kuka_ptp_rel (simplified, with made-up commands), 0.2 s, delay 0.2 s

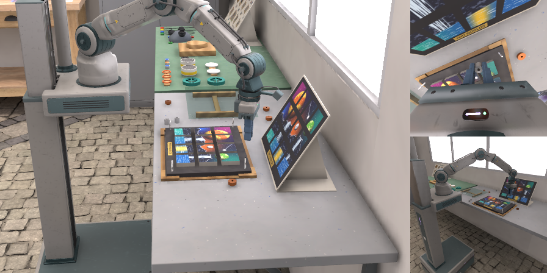R joints 40 58 -5 65 5 57 -24, 542 -444 102, 0 0 -100, -36 -93 0, 16. Torso joints 611. Base. Camera 228 -2016 822, 10 90 -41, 99 -11 0

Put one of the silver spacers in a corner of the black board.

PTP_REL {A1 1.29, A2 2.38, A3 0.34, A4 -3.07, A5 -0.43, A6 0.66, A7 -2.77}
GRIP(6.0)
